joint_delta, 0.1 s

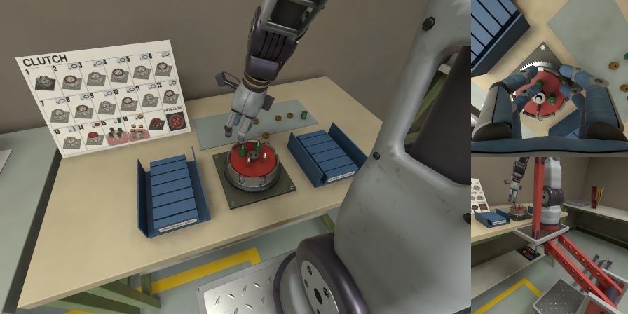R joints 4 7 133 21 33 20, 688 18 996, 16 18 -97, 75 -66 0, 34, tips 18 -25 147, 18 24 147, -18 25 146, -18 -25 147. Torso joints 406. Base. Head -19 49. Camera 286 165 1374, 62 -21 -76, -32 -95 0

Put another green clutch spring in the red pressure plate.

R535555405494572388501t500500500i500500500m500500500r500500500 B500500500
